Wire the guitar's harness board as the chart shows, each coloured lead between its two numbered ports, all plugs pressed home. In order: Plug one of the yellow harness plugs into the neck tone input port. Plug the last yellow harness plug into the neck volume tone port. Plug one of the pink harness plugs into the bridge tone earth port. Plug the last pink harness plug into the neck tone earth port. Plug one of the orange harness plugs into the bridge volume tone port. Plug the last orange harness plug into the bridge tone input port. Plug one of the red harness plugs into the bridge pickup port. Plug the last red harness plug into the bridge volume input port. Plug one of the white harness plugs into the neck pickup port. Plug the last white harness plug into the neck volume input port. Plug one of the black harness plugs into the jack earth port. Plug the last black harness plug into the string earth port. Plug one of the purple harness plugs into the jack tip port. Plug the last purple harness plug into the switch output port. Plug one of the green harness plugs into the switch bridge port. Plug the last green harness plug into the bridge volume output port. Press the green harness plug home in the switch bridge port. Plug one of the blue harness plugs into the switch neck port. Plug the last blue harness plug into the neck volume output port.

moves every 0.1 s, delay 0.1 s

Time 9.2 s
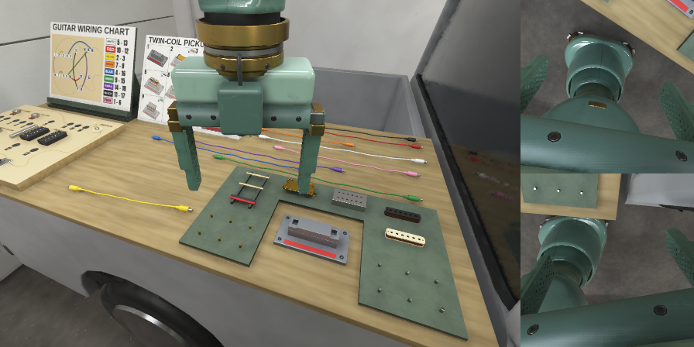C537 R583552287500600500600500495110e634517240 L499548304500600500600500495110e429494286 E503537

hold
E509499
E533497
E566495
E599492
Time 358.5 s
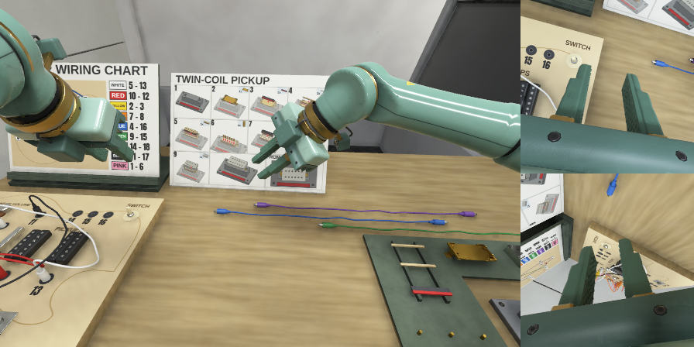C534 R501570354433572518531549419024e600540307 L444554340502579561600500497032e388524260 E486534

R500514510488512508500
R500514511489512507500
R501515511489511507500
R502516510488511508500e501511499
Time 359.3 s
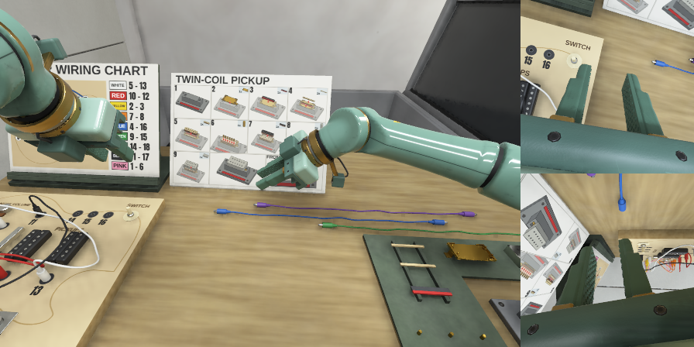C534 R502583363424562519491519402024e600551307 L444554340502579561600500497032e388524260 E486534

R503515509491510505500
R503512507493508504500
R502508505495505503500
R502505503497503502500
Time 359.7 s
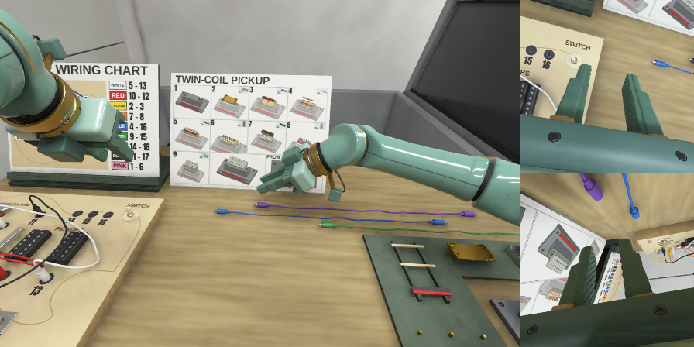C534 R503590368422559521476504403024e599556306 L444554340502579561600500497032e388524260 E486534

hold
hold
hold
R500501499
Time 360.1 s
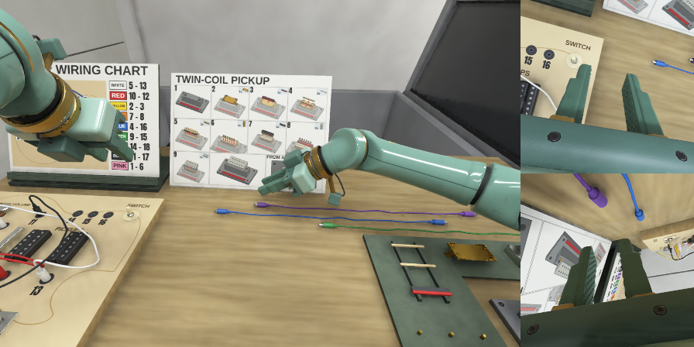C534 R504592368421558522474500404024e599557306 L444554340502579561600500497032e388524260 E486534

R500503499
R499506499
R499508500
R499511500
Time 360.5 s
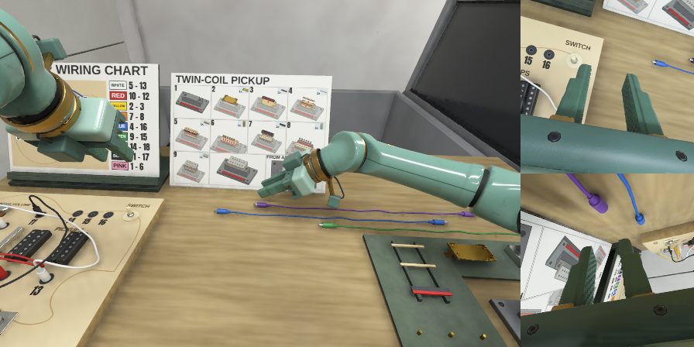C534 R503594368421558522474500404024e599558306 L444554340502579561600500497032e388524260 E486534

R499514499500500501500
R499515499
R500514499
R500513499
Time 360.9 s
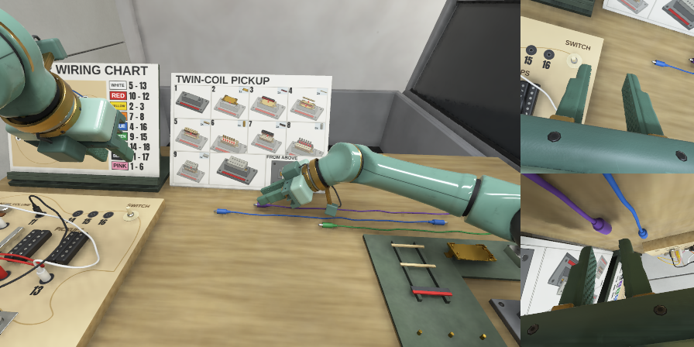C534 R503600368421557522474500404024e598561306 L444554340502579561600500497032e388524260 E486534

R500510499
R500507499
R500504500499500500500
R499502500
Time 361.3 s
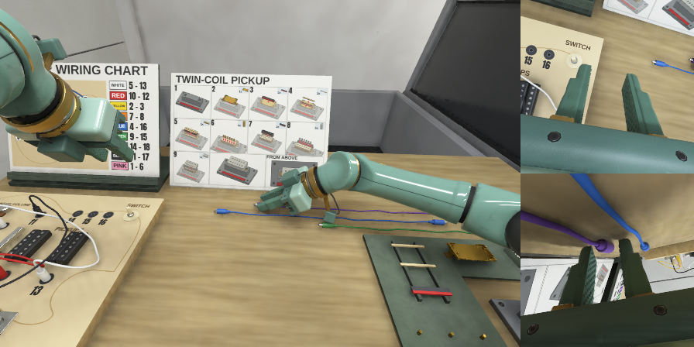C534 R503604368421557522474500404024e598564305 L444554340502579561600500497032e388524260 E486534

hold
hold
R500499499500500500476
hold
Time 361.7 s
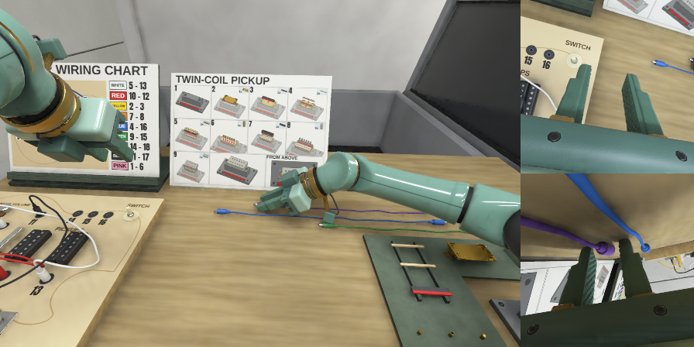C534 R503604368421557521474499404023e597564306 L444554340502579561600500497032e388524260 E486534

hold
hold
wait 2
R500497500
R500494499501500500500
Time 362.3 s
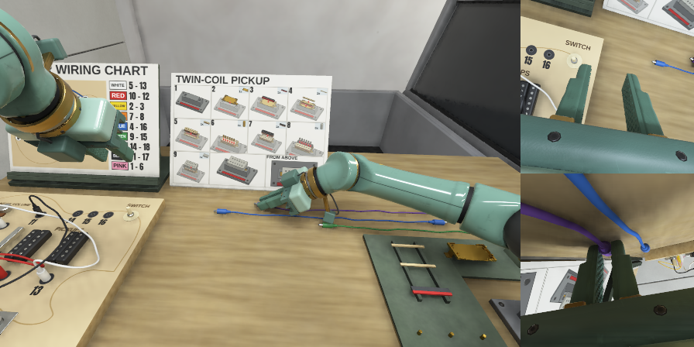C534 R503604368421557521474499404010e597564306 L444554340502579561600500497032e388524260 E486534

R500491499
R501490499502499499500
R501488499503498498500
R500485498504497498500
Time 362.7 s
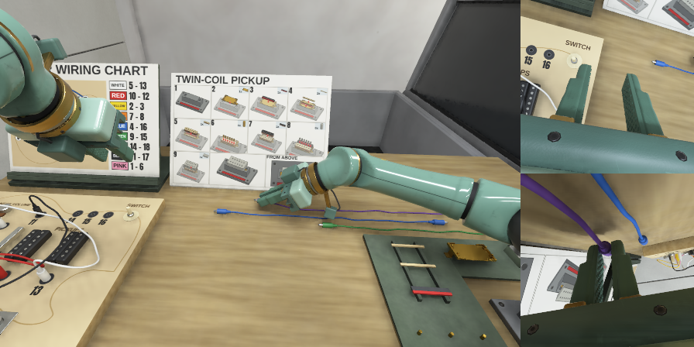C534 R503601368421558522475502403010e598563306 L444554340502579561600500497032e388524260 E486534

R500482497505496498500
R500481497506495497500
R500478498507494496500
R500476497508494496500
